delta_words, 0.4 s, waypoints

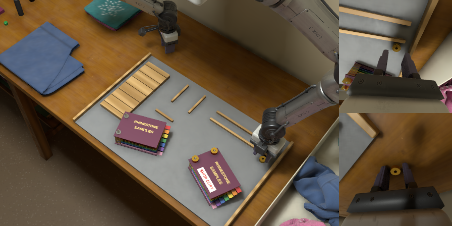R -4 1346 1296, 0 100 0, -33 0 94, 34. L 312 1304 774, -1 100 0, 76 1 -65, 34. Base. Camera 2185, 0 81 58, 100 0 0

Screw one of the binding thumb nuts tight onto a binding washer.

R down 7 away 1 tipaway 0 close 34 L right 0 B500500500
